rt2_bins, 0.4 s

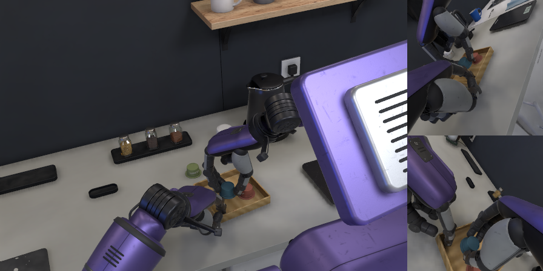R 726 133 74, 2 3 -100, 74 67 4, 34, tips 26 48 217, 42 109 220, 11 108 219, -17 75 98, -39 74 89. L 608 255 8, 7 -5 -100, -80 60 -9, 0, tips 57 -137 165, 50 -193 212, 9 -70 112, -18 -66 102, -39 -66 96. Camera -354 505 1069, 79 -23 -57, -32 -94 -7

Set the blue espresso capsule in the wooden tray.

0 129 128 105 128 128 128 226 128 128 128 128 128 128 128 128 128 128 128 128 128 128 128 128 128 128 128 128 128 255 128 128 128 128 128 128 128 128 128 128 128 128 128 128 128
